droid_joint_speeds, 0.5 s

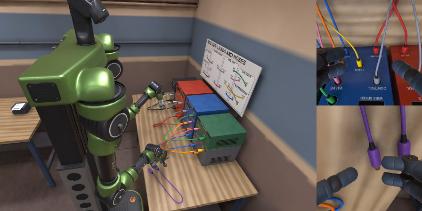R joints -46 -11 96 -16 -46 -141, 348 53 51, -5 15 -99, -95 -31 0, 29, tips 0 -23 129, 12 23 131, -12 23 130. L joints 28 -2 125 -20 -83 -125, 462 432 282, 34 -6 -94, 17 99 0, 60, tips 0 39 138, 12 -38 139, -12 -38 139. Torso joints 754. Base. Camera 143 -664 1061, 20 80 -56, 98 -22 4

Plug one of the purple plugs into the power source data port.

[-0.01, 0.02, -0.08, 0.16, 0.09, -0.26, 0.77, 0.000, -0.002, 0.001, 0.000, 0.000, 0.000, 0.000, 0.000, 0.000, 0.00, 0.00, 0.00, 0.00, 0.00, 0.00, 0.52, 0.000, 0.000, 0.000, 0.000, 0.000, 0.000, 0.000, 0.000, 0.000, 0.000, 0.000, 0.000, 0.000]
